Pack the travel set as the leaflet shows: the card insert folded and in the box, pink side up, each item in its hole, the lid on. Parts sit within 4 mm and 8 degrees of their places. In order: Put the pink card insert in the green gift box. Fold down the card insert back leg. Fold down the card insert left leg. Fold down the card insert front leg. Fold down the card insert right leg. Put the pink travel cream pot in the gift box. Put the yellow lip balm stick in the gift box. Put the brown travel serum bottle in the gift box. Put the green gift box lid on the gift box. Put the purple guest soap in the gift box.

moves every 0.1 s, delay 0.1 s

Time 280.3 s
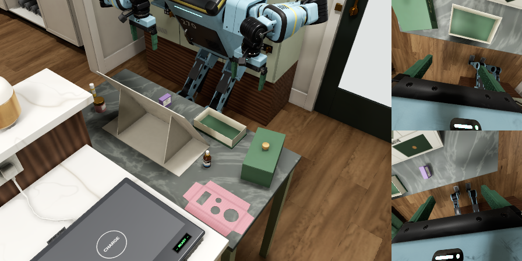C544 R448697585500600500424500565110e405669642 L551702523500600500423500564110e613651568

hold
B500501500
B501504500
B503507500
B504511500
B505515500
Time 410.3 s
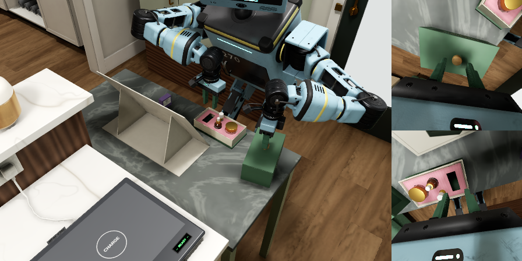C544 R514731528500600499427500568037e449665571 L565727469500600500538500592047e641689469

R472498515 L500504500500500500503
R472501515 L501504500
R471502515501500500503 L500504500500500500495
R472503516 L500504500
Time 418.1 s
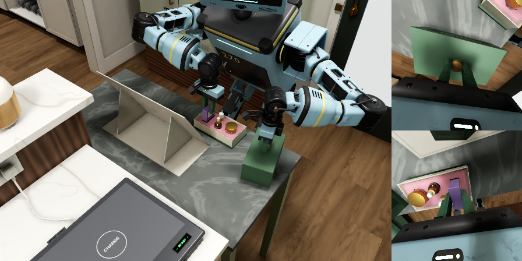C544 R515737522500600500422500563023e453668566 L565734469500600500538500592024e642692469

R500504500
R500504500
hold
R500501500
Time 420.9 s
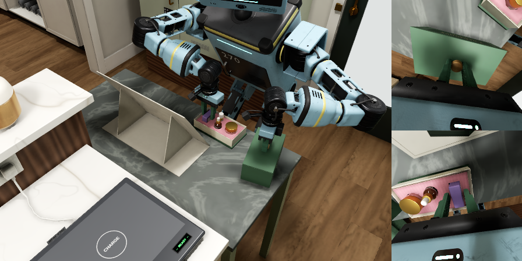C544 R515743522500600500422500563033e453672565 L565734469500600500538500592024e642692469

R495482506e495487508
R490484512
R486488518
R484491522501500500505
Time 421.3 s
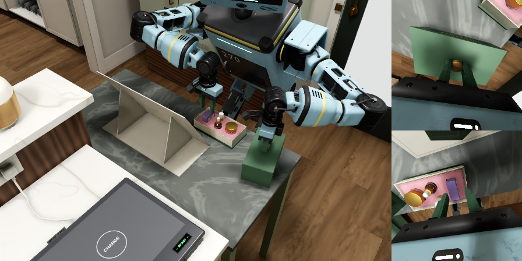C544 R512735526500600499422500563039e449666571 L565734469500600500538500592024e642691470

R483492524
R483492524500500500503
R483494524e484494526
R483496524
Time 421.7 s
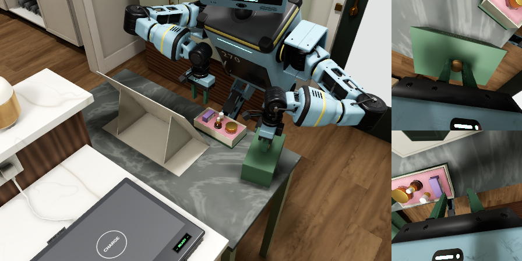C544 R506732535500600500422500563047e443665579 L565734469500600500538500592024e642691470

R482497524
R482497524501500500505
R483499525
R485499525e488499528
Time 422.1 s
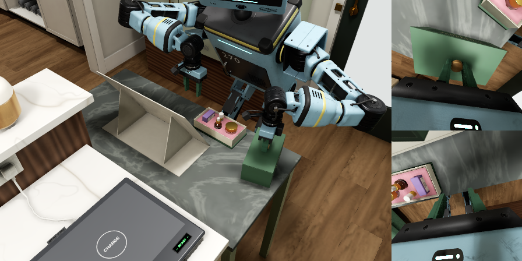C544 R498730546500600500422500563052e436664591 L565734469500600500538500592024e642692469

R486499521
R488499517500500500503
R491500513
R494499509
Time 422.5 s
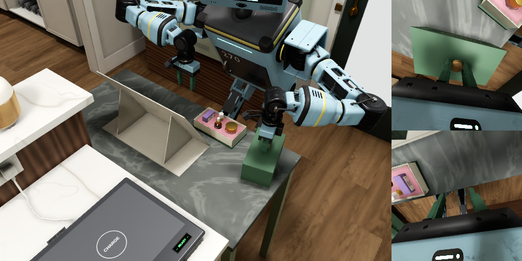C544 R492730555500600500422500563055e431665602 L565734469500600500538500592024e642691470

hold
R499500501
hold
hold
L500497500
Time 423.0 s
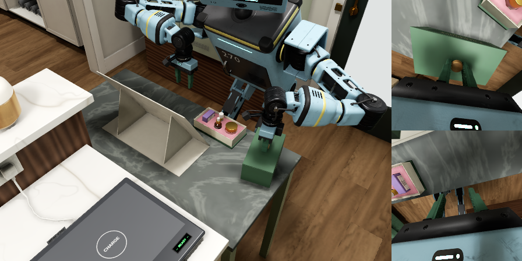C544 R490730558500600500422500563055e430665605 L565734469500600500538500592024e642691470

L500493500
L500488500
L500485500
L499482502500498500500
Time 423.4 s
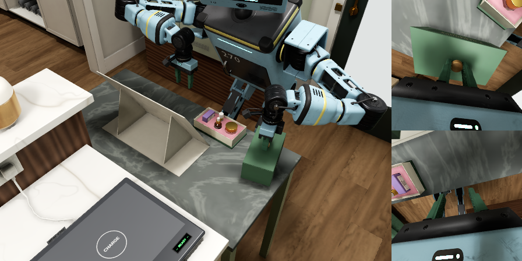C544 R490730558500600500422500563055e430665605 L565731469500600500538500592024e641690469

L497481504500496500500
L496483506500494499500
L495485507500492500500
L494487508500491500500
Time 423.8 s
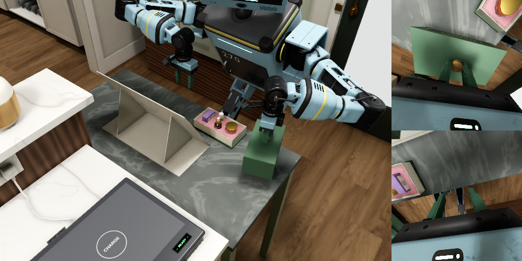C544 R490730558500600500422500563055e430665605 L564723471500600500533500594024e639689468

L494487509500490500500
L493486509500491500500
L494486508500491500500
L494486508500491500500e491488497
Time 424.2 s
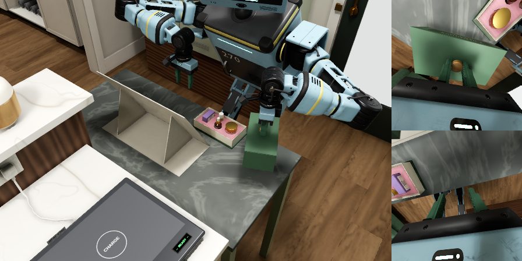C544 R490730558500600500422500563055e430665605 L561717475500600500518500598024e633687466

L494487508500491500500e493486497
Re501498500 L493489508500491500500
L492492509500491500500e491488498
L492495510500491500500
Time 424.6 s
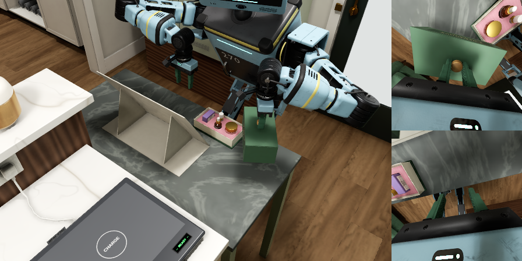C544 R490730558500600500422500563055e430665605 L559712478500600500505500600024e630683465

L492498511500491500500e491491498
L491499511501491500500
L491497510500491501500
L491497511500491500500
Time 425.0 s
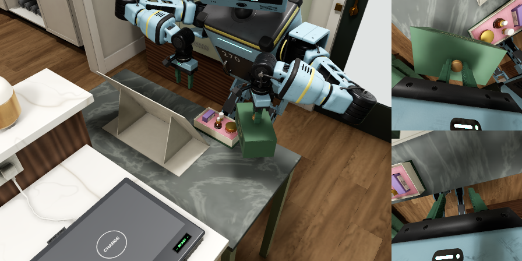C544 R490730558500600500422500563055e431664605 L555711482500600500491500600024e626678464

L491497511500491500500
L491498511500491500500
L491498510500491500500
L491498510500491500500
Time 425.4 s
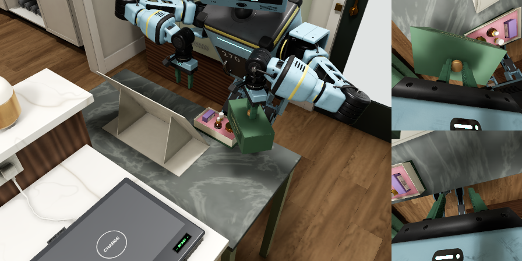C544 R490730558500600500422500563055e431664605 L550710488500600500476500597024e619677462

L491498511500491500500
L491498511500491500500
L491498511501491500500
L491498511501491500500
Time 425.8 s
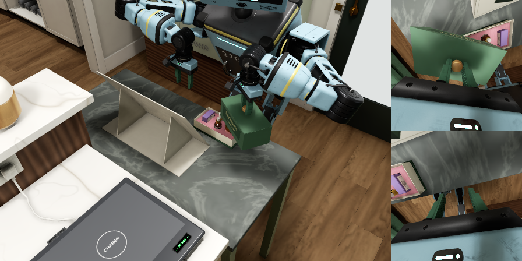C544 R490730558500600500422500563055e431664605 L547709492500600500464500593024e614676462

L491498511500491500500
L491498511500491501500
Re500500501 L491497511500491501500e488492501
L491498512500491500500
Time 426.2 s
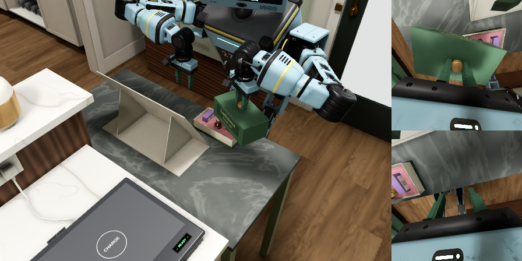C544 R490730558500600500422500563055e431664605 L542708497500600500450499586024e607673462

L489499513500491500500
L486499514500491500500
L485501514500491500500
L485501515500491500500
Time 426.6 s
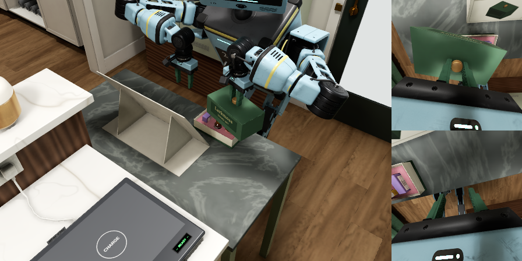C544 R490730558500600500422500563055e431664606 L537708503500600500438500578024e599671462

L486500515500491500500
L485500515500491500500
L485501515500491500500
L487504513500492500500
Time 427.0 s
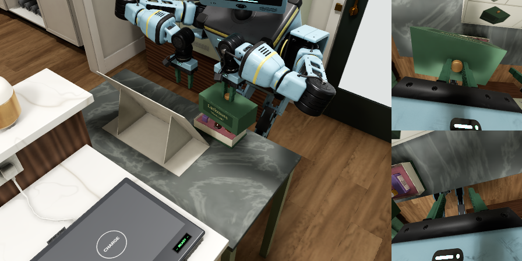C544 R490730558500600500422500563055e431664605 L530708509500600500428500569024e589669464

L490508510500494501500
L495514506501497501500
L498519502e498507500
L500519500500499500500
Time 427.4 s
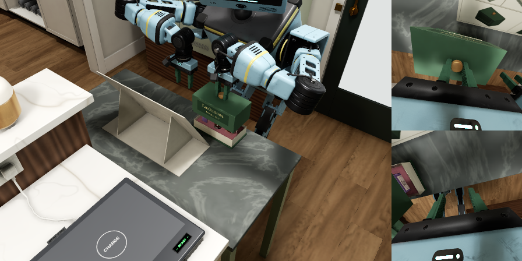C544 R490730558500600500422500563055e431664605 L527712513500600500423500564024e586670465

L500516500
L501513500
L500509500
L500504500
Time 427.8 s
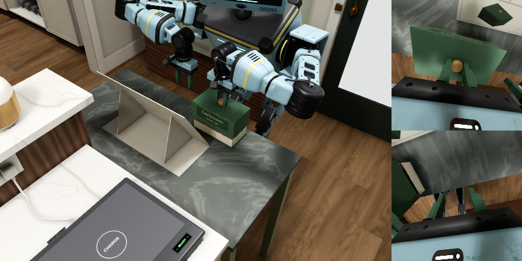C544 R490730558500600500422500563055e431664606 L527720513500600500422500563024e586674464

hold
hold
L500501500
L500503500
L500503500
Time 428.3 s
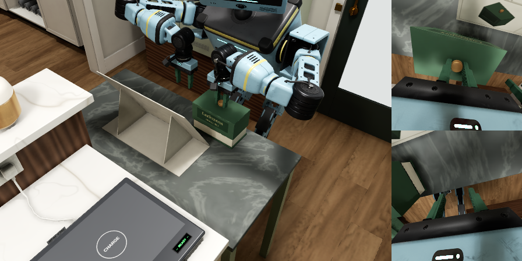C544 R490730558500600500422500563055e431664606 L527721513500600500422500563024e586674464

L500503500
L500503501
L500503501
L500503500
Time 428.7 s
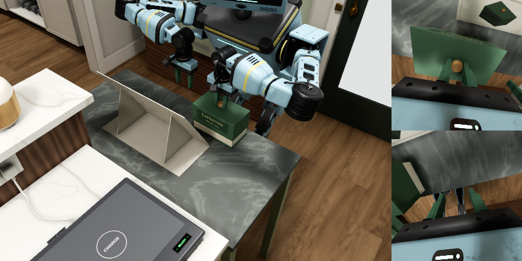C544 R490730558500600500422500563055e431664606 L527723513500600500422500563024e586675464

L500503500
L500503500
L500503500
hold
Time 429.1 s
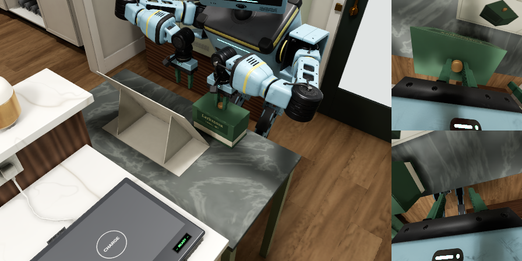C544 R490730558500600500422500563055e431664606 L527724513500600500422500563024e586676464

hold
hold
L500503500
L500506500
L500508500
